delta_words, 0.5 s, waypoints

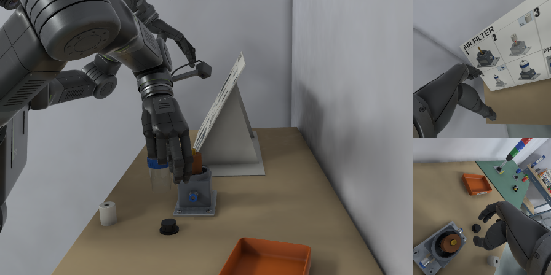R -65 259 733, 0 100 0, 30 0 -95, 43, tips 15 18 124, 23 76 125, 7 75 125, -10 40 66, -22 39 60. L -106 118 1293, 0 100 0, -97 0 -23, 96, tips 15 12 123, 21 -106 124, 4 -106 125, -13 -107 122, -28 -104 102. Base. Camera 357, -1 26 97, 100 4 0

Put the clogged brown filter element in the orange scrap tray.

R right 29 up 9 away 70 tipaway 0 open 5t500497500i500503500m500503500r500500500l500500500 L down 1 away 2 tipaway 0 B500500500
